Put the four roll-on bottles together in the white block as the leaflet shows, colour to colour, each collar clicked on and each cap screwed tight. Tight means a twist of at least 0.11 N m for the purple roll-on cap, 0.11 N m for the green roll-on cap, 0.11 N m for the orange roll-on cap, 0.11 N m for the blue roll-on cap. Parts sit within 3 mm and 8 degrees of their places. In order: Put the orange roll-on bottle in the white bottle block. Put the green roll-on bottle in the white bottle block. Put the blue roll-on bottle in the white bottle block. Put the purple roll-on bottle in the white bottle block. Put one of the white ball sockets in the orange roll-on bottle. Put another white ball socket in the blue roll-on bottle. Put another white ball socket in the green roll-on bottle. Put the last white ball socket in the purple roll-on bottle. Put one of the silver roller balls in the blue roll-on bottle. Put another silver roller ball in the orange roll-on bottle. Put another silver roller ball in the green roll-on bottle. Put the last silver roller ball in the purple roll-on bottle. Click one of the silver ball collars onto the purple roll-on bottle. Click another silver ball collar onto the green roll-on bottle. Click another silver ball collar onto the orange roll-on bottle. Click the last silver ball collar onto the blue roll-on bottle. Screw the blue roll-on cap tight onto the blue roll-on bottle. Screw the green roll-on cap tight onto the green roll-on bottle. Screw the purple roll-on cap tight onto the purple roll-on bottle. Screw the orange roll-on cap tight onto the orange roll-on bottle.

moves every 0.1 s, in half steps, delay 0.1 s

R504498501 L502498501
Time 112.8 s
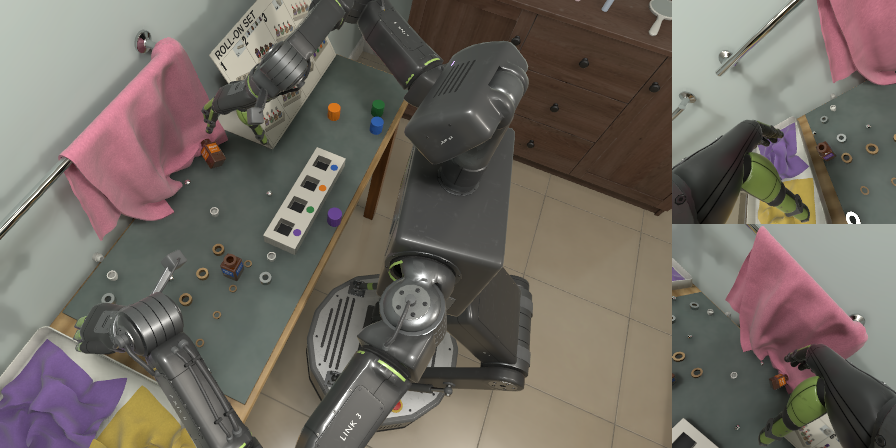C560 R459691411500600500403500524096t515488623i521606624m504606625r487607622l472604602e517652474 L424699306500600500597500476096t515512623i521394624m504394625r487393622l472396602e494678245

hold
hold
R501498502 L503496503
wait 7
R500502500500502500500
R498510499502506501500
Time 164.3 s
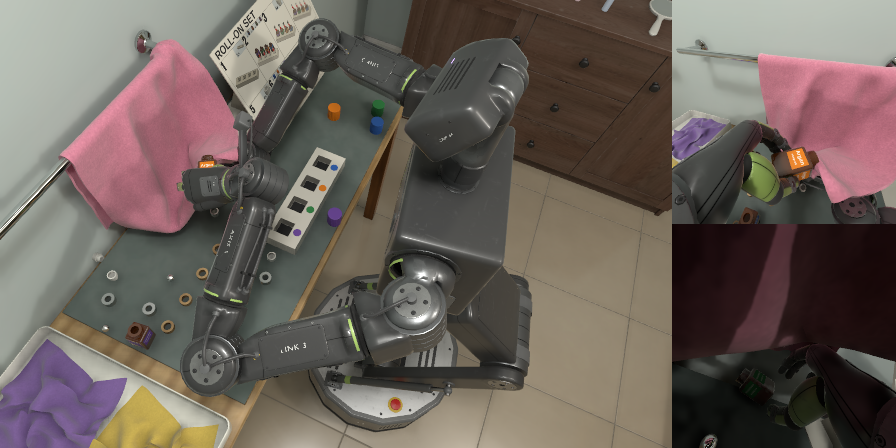C560 R424740439457584534435445552046t515516625i524577625m507577626r490540566l479539560e502675462 L447694384488580558598500521032t516478624i524431626m505430625r490457556l478458551e465688293

hold
Lt503466488i497520493m500516494
hold
hold
hold
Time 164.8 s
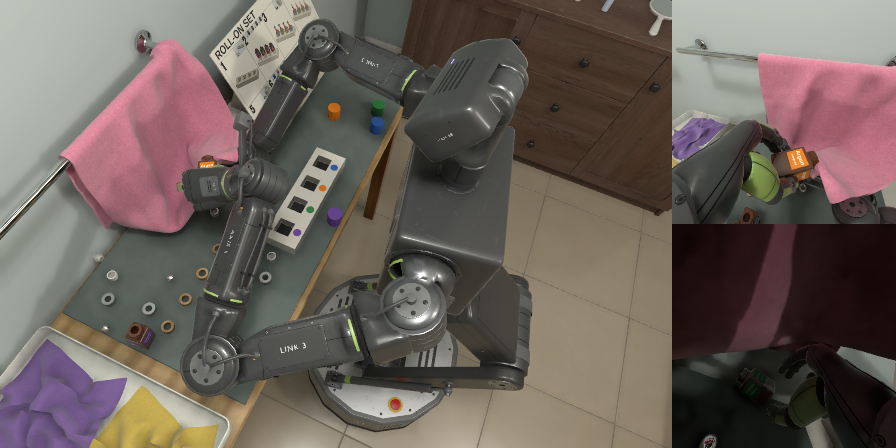C560 R424740439457584534435445552046t515516625i524577625m507577626r490540566l479539560e502675462 L447694384488580558598500521032t515478624i523431625m506430625r490457556l478458551e465688293

R502498499
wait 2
R501500498
R499502498
R496502499
R495502503499500498500
R495504503
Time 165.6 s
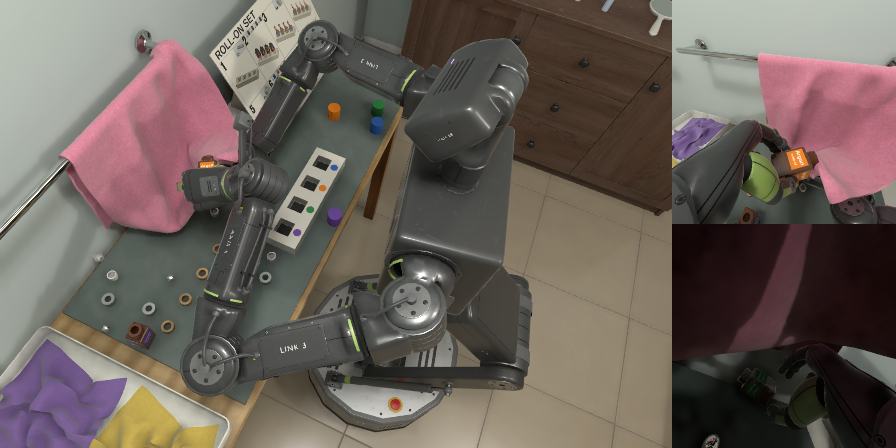C560 R423741439457584534435445552046t515516625i524577625m507577626r490540566l479539560e502676461 L447694384488580558598500521032t515478624i523431625m506430625r490457556l478458551e465688293

R495504503499502498500
R495504503
R493504502
R495504505498500499500
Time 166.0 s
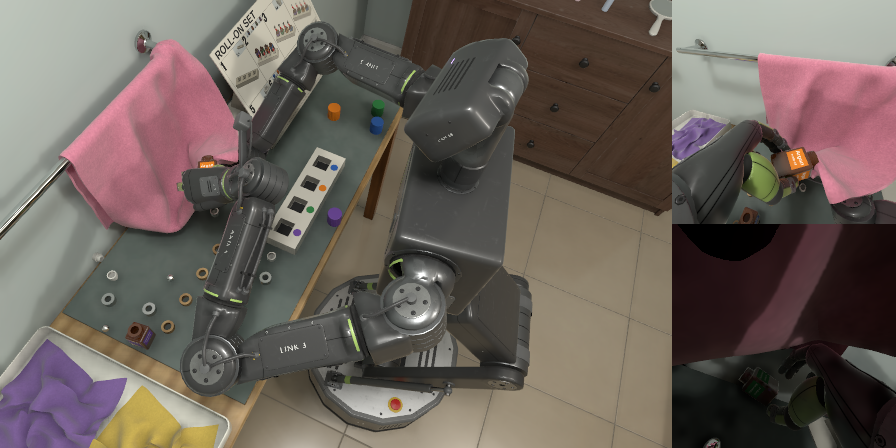C560 R422742440460585534434447554046t515516625i524577625m507577626r490540566l479539560e502676460 L447694384488580558598500521032t515478624i523431625m506430625r490457556l478458551e465688293

R495504505
R493502502499500498500
R494504500
R493504502498502499500
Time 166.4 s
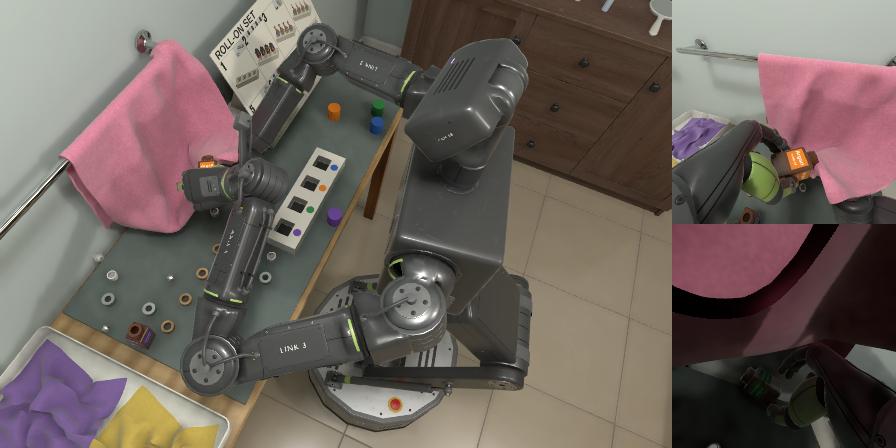C560 R420744440461586533433449554046t515516625i524577625m507577626r490540566l479539560e501677460 L447694384488580558598500521032t515478624i523431625m506430625r490457556l478458551e465688293

R493504502
R493504504499500498500
R495504505
R495504505
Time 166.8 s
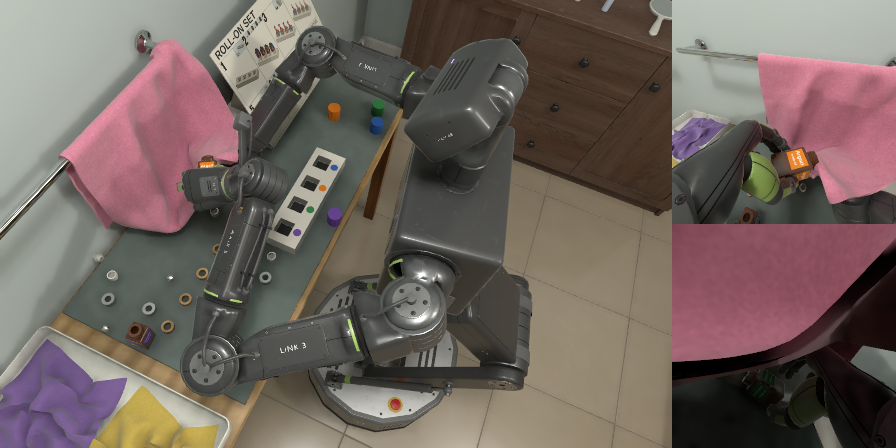C560 R418745441462587532433450555046t515516625i524577625m507577626r490540566l479539560e501678459 L447694384488580558598500521032t515478624i523431625m506430625r490457556l478458551e465688293

R495506505498500499500
R495508503
R498506501
R501506498
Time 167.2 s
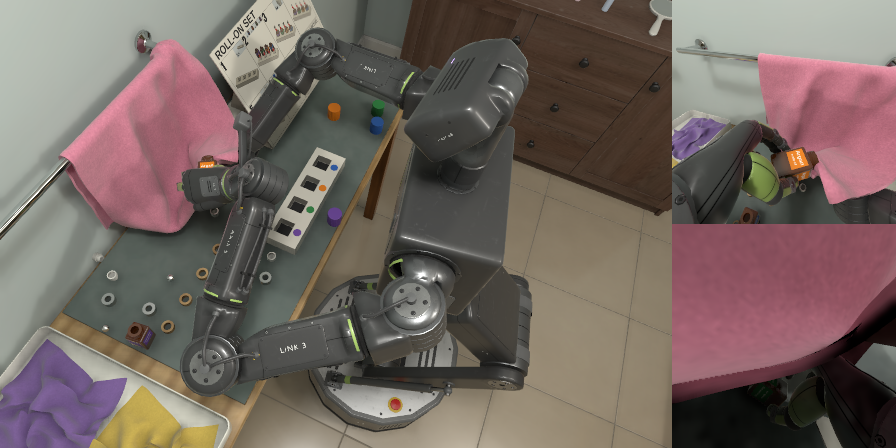C560 R417747442463587531433451556046t515516625i524577625m507577626r490540566l479539560e501679459 L447694384488580558598500521032t515478624i523431625m506430625r490457556l478458551e465688293

R501508498
R501510498
R502510499
R504510499
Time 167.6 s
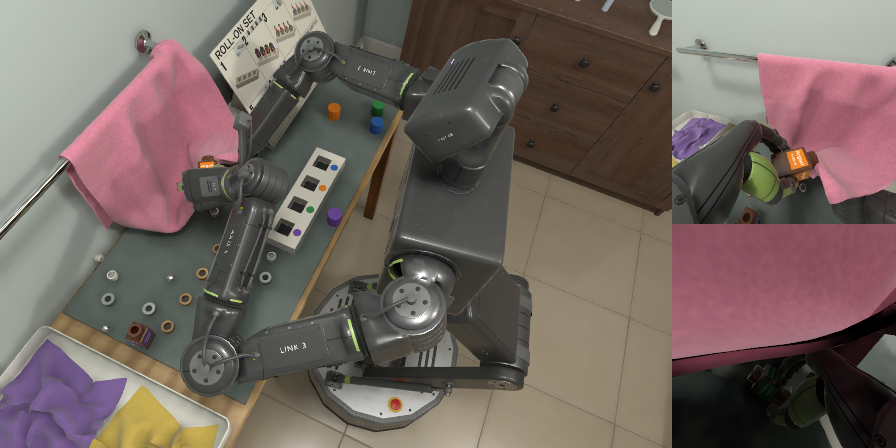C560 R416749442462587531433451556047t515516625i524577625m507578626r490540566l479539560e500680458 L447694384488580558598500521032t515478624i523431625m506430625r490457556l478458551e465688293

R502496499
Rm499496499
R502496501
hold
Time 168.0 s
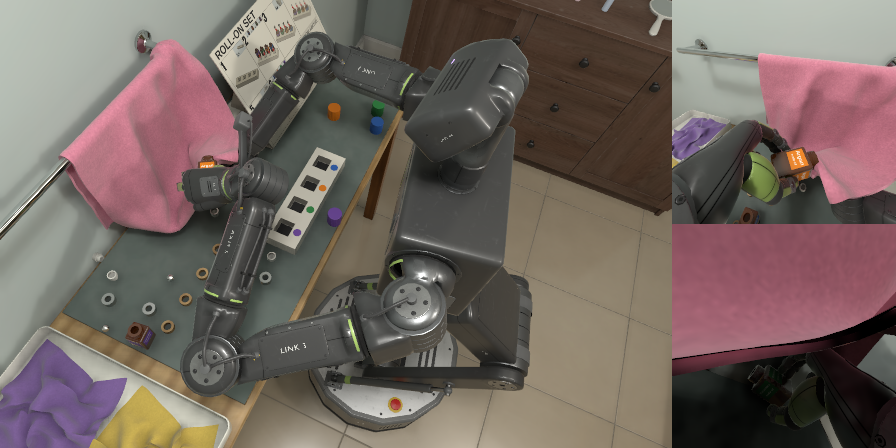C560 R416749442462587531433451555047t515516625i524578625m507578626r490540566l479539560e500680458 L447694384488580558598500521032t515478624i523431625m506430625r490457556l478458551e465688293

hold
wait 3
R504498499
R507498498
R510500494m501499501
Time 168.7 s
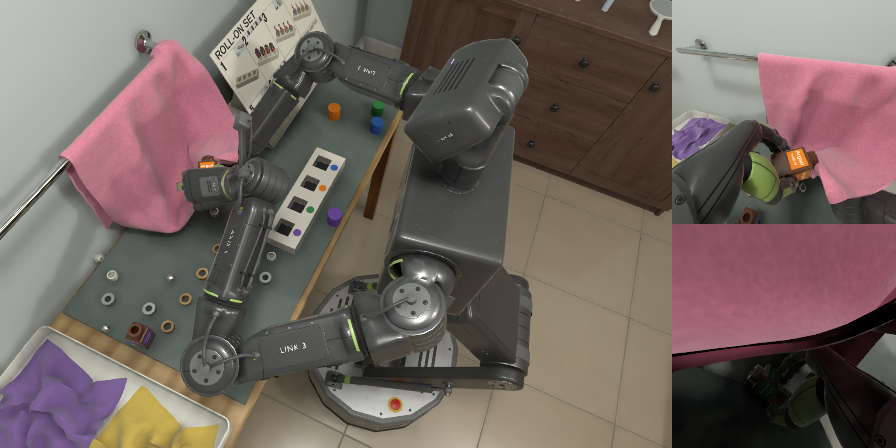C560 R416749442462587531433451555047t515516625i524578625m506577625r490540566l479539560e500680458 L447694384488580558598500521032t515478624i523431625m506430625r490457556l478458551e465688293

R512500493
R515498491
R515500491m500497500
R515500491
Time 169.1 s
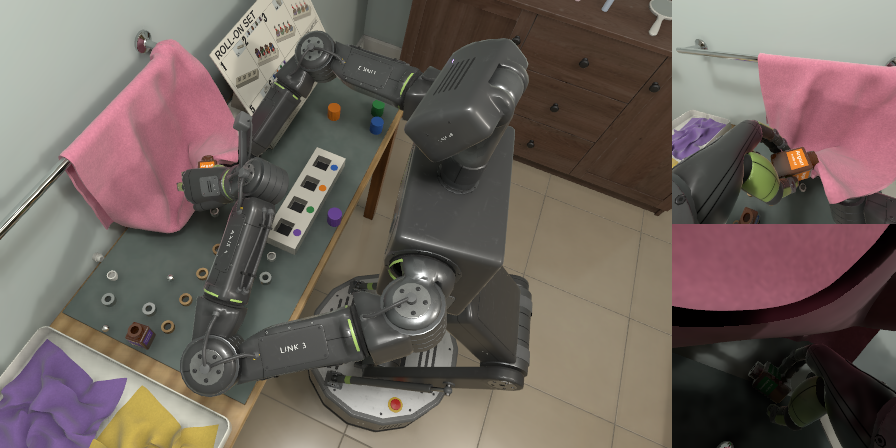C560 R419749440462587531433451555047t515516625i524578625m507579626r490540566l479539560e501680458 L447694384488580558598500521032t515478624i523431625m506430625r490457556l478458551e465688293

R517500490m500497499
R517500490
R515500491m499496499 Lt503466488i499519494
R514500493
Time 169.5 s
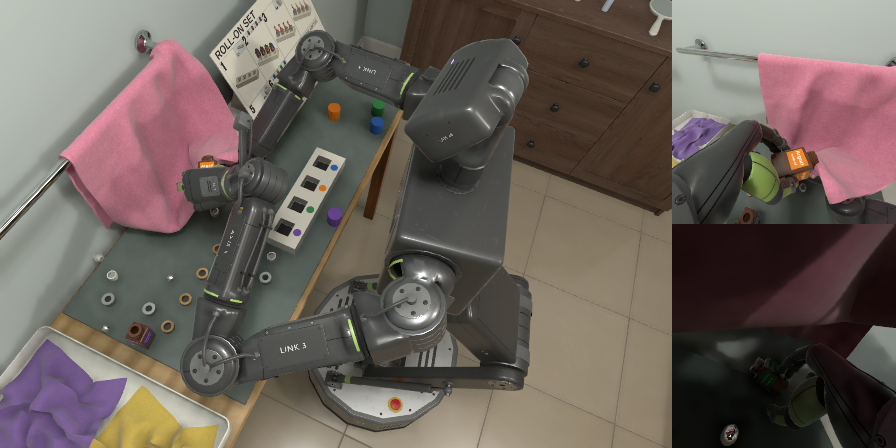C560 R422749438462587531433451555047t515516625i524578625m507578626r490540566l479539560e501680459 L447694384488580558598500521032t515478624i523431625m506430625r490457556l478458551e465688293

R512498495
R509500496
Rm500497499
R504500499
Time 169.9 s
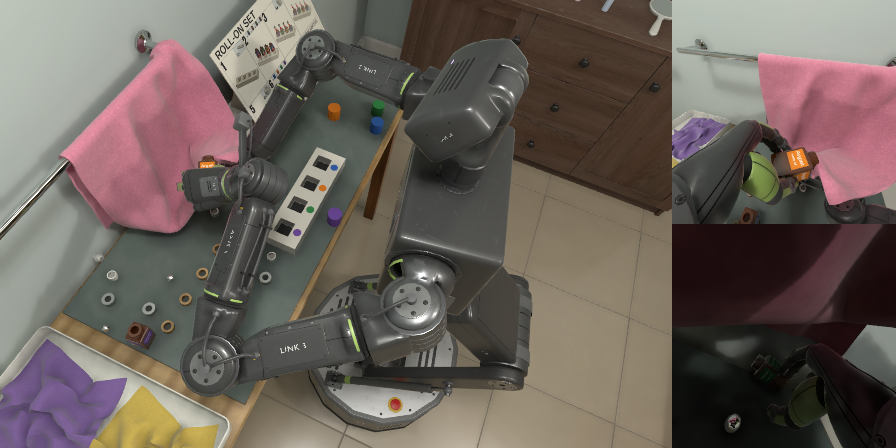C560 R424749437462587531433451555046t515516625i524578625m506577625r490540566l479539560e501680459 L447694384488580558598500521032t514478624i524432625m506430625r490457556l478458551e465688293

hold
hold
Rm500499500
R502498501
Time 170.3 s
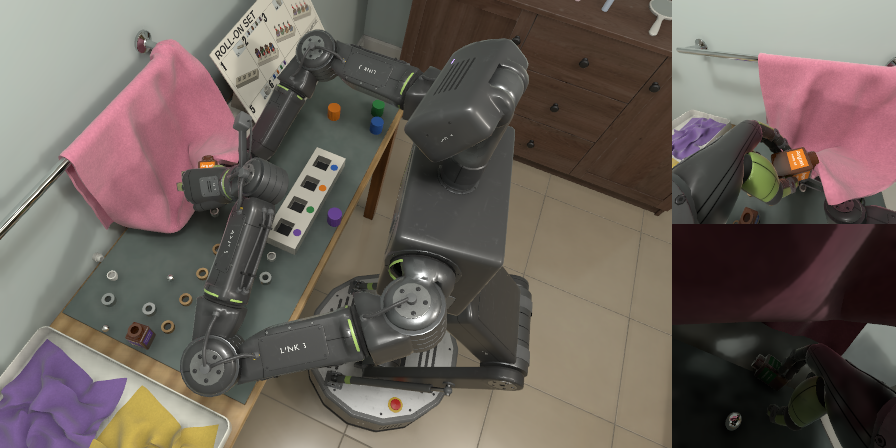C560 R424749437462587531433451555046t515516625i524578625m506576625r490540566l479539560e501680459 L447694384488580558598500521032t514478624i524432625m506430625r490457556l478458551e465688293

R502496501
R499492502m500499501
R497490505m500501501
R494490507500498500500
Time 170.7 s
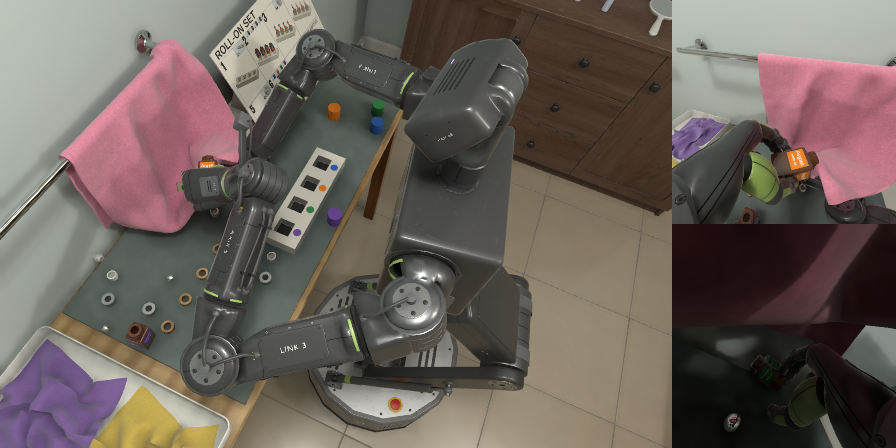C560 R424749437462587531433451555046t515516625i524578625m506575625r490540566l479539560e501680459 L447694384488580558598500521032t514478624i524432625m506430625r490457556l478458551e465688293

R494494507502496501500
R494496507501496502500m500501500
R496498507501496502500
R496498507
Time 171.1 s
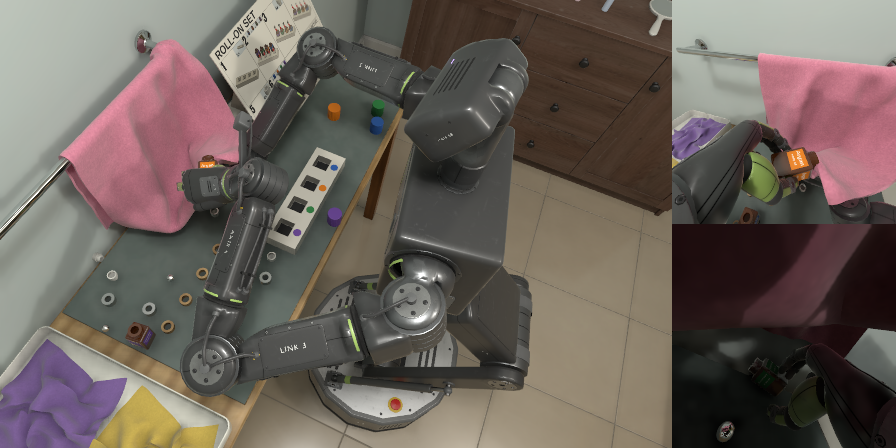C560 R422748439461587531432450554046t515516625i524578625m506577626r490540566l479539560e502679460 L447694384488580558598500521032t514478624i524432625m506430625r490457556l478458551e465688293

R494498507501496502500
R492498508e497494497
R494498509500496500500
R492498506500496500500e499490498
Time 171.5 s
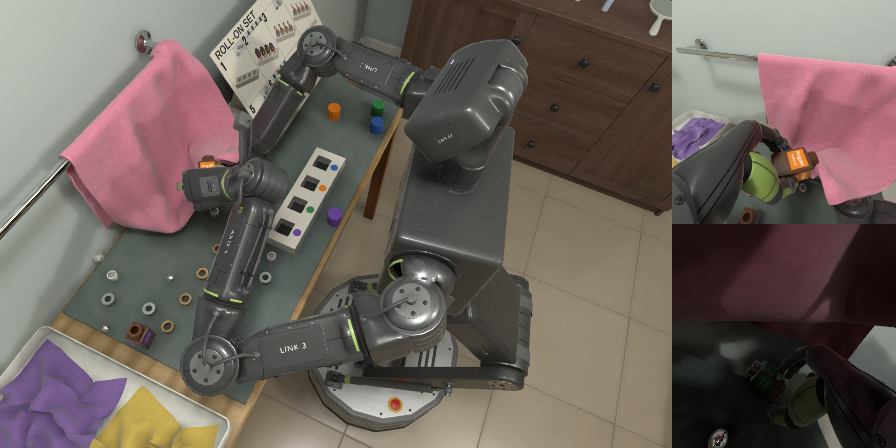C560 R420748441459586531431449551047t515516625i524578625m506577626r490540566l479539560e502678460 L447695384488580558598500521032t514478624i524432625m506430625r490457556l478458551e465688293

R494498507501496502500
R492500506e497492495
R494502509499498502500e495492495
R492496508501496502500
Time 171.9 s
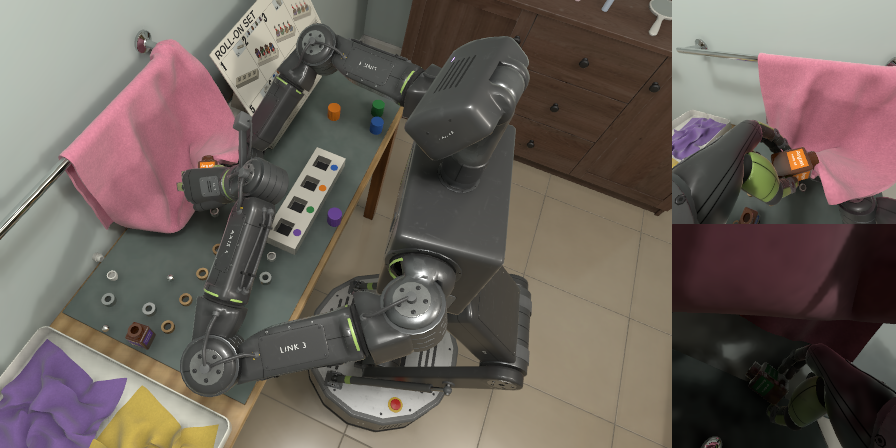C560 R418749443458586530430449549047t515516625i524578625m506577626r490540566l479539560e501677460 L447695384488580558598500521032t514478624i524432625m506430625r490457556l478458551e465688293

R494496509e495492495
R494498507 Lt505466488
R493498504
R493496504
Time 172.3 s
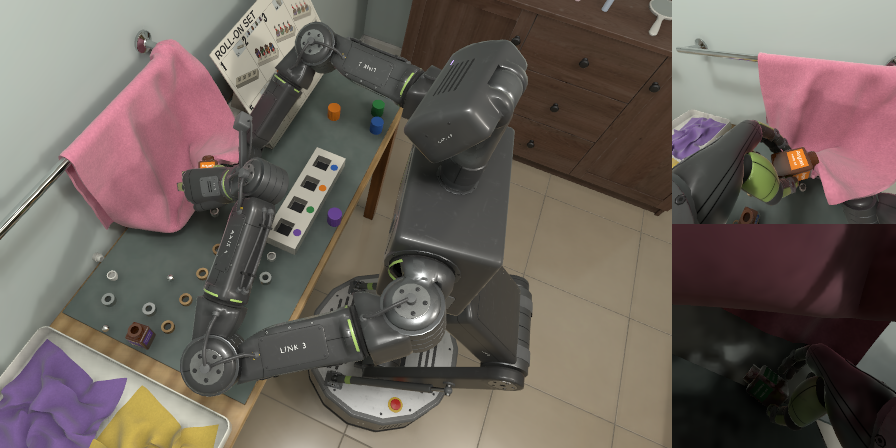C560 R416749444457585530430448548047t515516625i524578625m506577626r490540566l479539560e501675459 L447694384488580558598500521032t515478624i524432625m506430625r490457556l478458551e465688293

R493498504500498500500
R493498504
R502498499500500500500
Rm501504500
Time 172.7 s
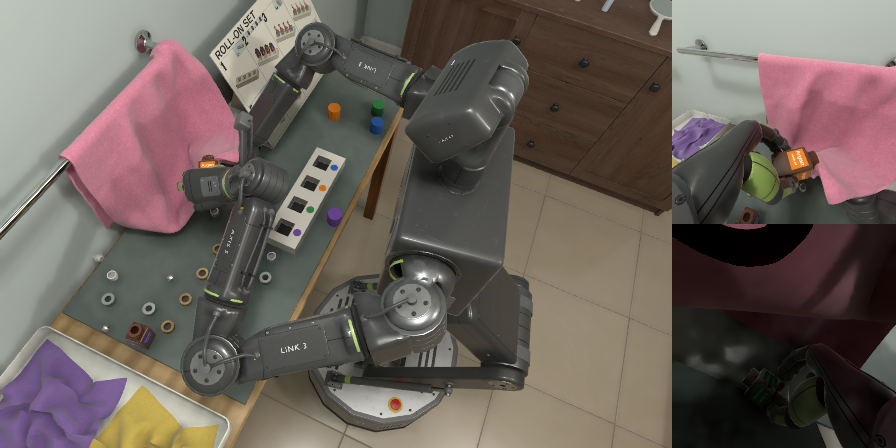C560 R415748445456585530429447547045t515516625i524577625m506574625r490540566l479539560e500675459 L447694384488580558598500521032t515478624i524431625m506430625r490457556l478458551e465688293

Rm500503500
Rm500502500
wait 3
R502498501m500503501
hold
R502500501499500498500
